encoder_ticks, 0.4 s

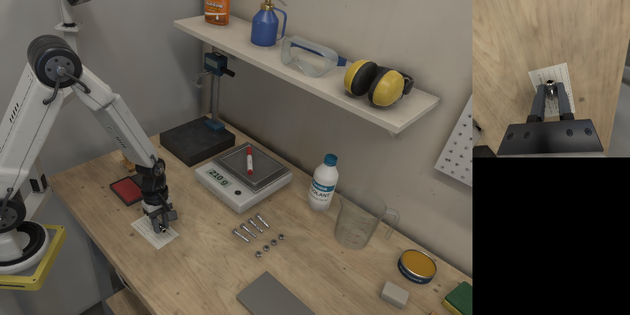R joints -36 26 131 -27 25 108, 398 164 44, 12 -14 -98, -74 -67 0, 18. Camera 558 -527 820, 3 80 -60, 100 2 8
1641,2340,3536,1746,2330,3277,18

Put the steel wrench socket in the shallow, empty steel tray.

1594,2393,3342,1835,2443,3080,0
